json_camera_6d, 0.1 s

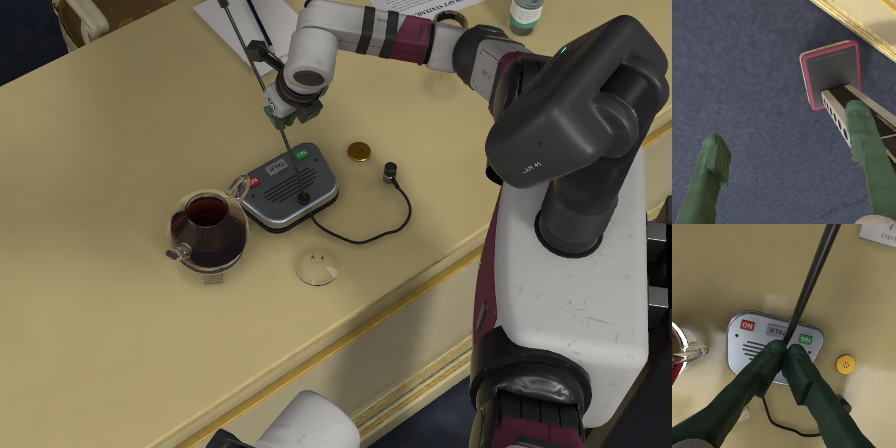R -83 -166 1744, -24 30 92, 80 -48 36, 0. L -31 293 1097, -5 54 84, 14 -83 55, 100. Camera 1553, 5 -55 -84
{"right": {"position": [-0.083, -0.166, 1.744], "rotation": [-0.552, -0.825, 0.123, 0.799, -0.481, 0.360], "gripper": 0.000}, "left": {"position": [-0.031, 0.293, 1.097], "rotation": [-0.990, -0.140, 0.033, 0.135, -0.827, 0.545], "gripper": 0.100}}

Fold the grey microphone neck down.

{"right": {"position": [-0.102, -0.177, 1.772], "rotation": [-0.572, -0.795, 0.204, 0.799, -0.484, 0.356], "gripper": 0.000}, "left": {"position": [-0.032, 0.292, 1.097], "rotation": [-0.990, -0.139, 0.034, 0.135, -0.827, 0.546], "gripper": 0.100}}
